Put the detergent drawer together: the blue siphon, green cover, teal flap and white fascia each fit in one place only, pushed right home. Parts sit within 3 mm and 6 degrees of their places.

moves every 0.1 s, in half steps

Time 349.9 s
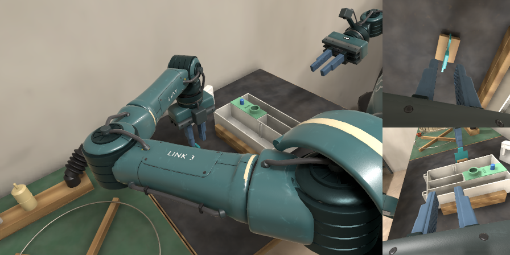C538 R570615442419531450447500585025e673592420 L483639407500600502584499554022e459580336

L497522501
L499524502
L499522502
L500518500
L501514498
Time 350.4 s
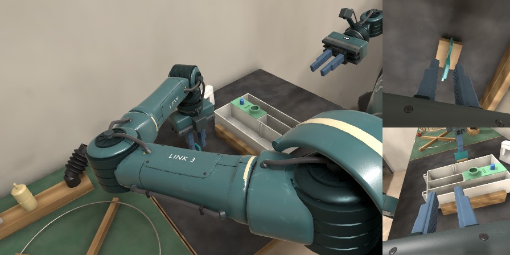C538 R570615442419531450447500585025e673592420 L482645407500600502584499554022e459582336

L500508500
L500504500
hold
L500500500
hold
L500498500500500500478
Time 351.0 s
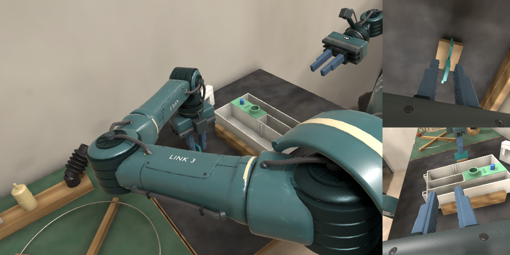C538 R570615442419531450447500585025e673592420 L483646407500600502584499554022e459583336

L502500501
hold
L502500501
hold
hold
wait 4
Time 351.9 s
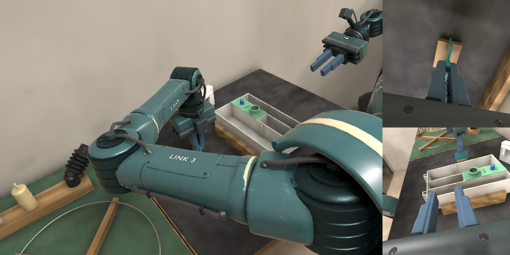C538 R570615442419531450447500585025e673592420 L483646407500600502584499554005e459583337

L500492500
L500482500
L500468500
L501460498500498500500
L503456499500488500500
